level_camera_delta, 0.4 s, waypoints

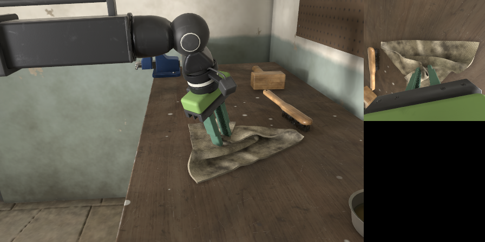R 77 305 619, 26 93 27, -66 38 -65, 23. Camera 1227, -2 39 92, 100 4 0

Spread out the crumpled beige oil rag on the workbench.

R494500495499500500505
